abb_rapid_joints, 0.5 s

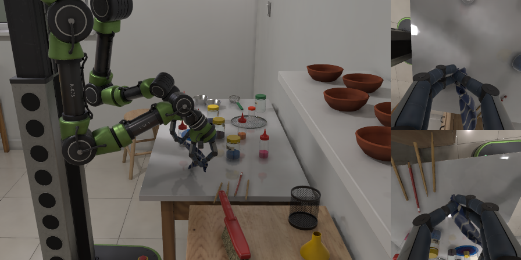R joints -23 -9 121 -8 -72 -157, 436 -65 95, -1 14 -99, -100 -4 1, 0, tips 0 -4 142, 12 7 144, -12 7 145. L joints -29 -23 133 -24 -78 -143, 344 124 96, 0 0 -100, 98 17 0, 0, tips 0 4 141, 12 -7 145, -12 -6 145. Torso joints 618. Base. Camera 507 -1347 728, -7 93 -37, 100 7 -1
T_ROB_R: MoveAbsJ [-23.1,-8.7,120.8,-7.8,-72.5,-156.6], vmax, fine, tool0;
T_ROB_R: g_MoveTo 0.0;
T_ROB_R: Set_thumb [0.0,-3.9,141.6];
T_ROB_R: Set_index [11.5,6.9,144.4];
T_ROB_R: Set_middle [-11.5,7.1,144.9];
T_ROB_L: MoveAbsJ [-29.1,-23.0,132.8,-24.3,-78.0,-142.6], vmax, fine, tool0;
T_ROB_L: g_MoveTo 0.0;
T_ROB_L: Set_thumb [0.0,4.0,141.2];
T_ROB_L: Set_index [11.5,-7.3,144.7];
T_ROB_L: Set_middle [-11.5,-6.3,144.7];
Set_torso [617.7];
Set_base [0.0,0.0,0.0];

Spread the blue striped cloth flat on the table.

T_ROB_R: MoveAbsJ [-25.5,-4.9,111.3,-10.1,-67.3,-152.8], vmax, fine, tool0;
T_ROB_R: Set_thumb [0.0,10.0,133.6];
T_ROB_R: Set_index [11.5,-6.0,138.4];
T_ROB_R: Set_middle [-11.5,-5.6,139.2];
T_ROB_L: MoveAbsJ [-19.5,-20.2,124.9,-20.7,-70.3,-148.0], vmax, fine, tool0;
T_ROB_L: Set_thumb [0.0,-8.7,134.8];
T_ROB_L: Set_index [11.5,5.6,138.7];
T_ROB_L: Set_middle [-11.5,6.4,138.3];
Set_base [0.0,-0.1,0.0];
